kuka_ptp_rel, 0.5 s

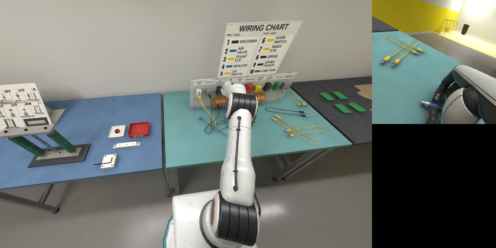R joints 19 61 59 -69 98 130, 642 -389 850, 13 -35 -93, -93 -36 1, 1, tips 24 50 154, 26 80 157, 10 64 89, -14 61 80, -31 59 73. Torso joints 530. Base. Head -8 49. Camera 20 145 1594, 65 -9 -75, -14 -99 0

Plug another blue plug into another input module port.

PTP_REL {A1 2.49, A2 -5.30, A3 9.06, A4 2.84, A5 1.51, A6 7.77}
GRIP(0.4)
SET_thumb({thumb_x 0.6, thumb_y -2.1, thumb_z 0.8})
SET_index({index_x -1.0, index_y 3.5, index_z 1.6})
SET_middle({middle_x 0.0, middle_y -0.1, middle_z 2.2})
SET_ring({ring_x 0.2, ring_y -1.4, ring_z 2.6})
SET_little({little_x 0.0, little_y -0.4, little_z 1.3})
